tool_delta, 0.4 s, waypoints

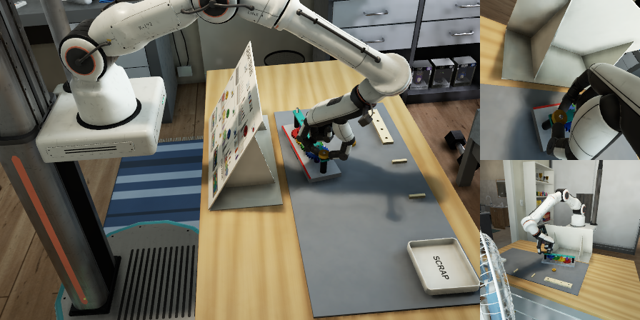R 166 771 953, -1 100 0, -87 0 49, 10, tips 23 44 154, 25 86 155, 9 64 89, -14 61 79, -31 59 72. Base. Camera 842, -5 63 78, 100 7 0

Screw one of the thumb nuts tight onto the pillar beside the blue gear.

R500500500500500501507t500494501i499506500m500500502r500500501l500499501 B500500500
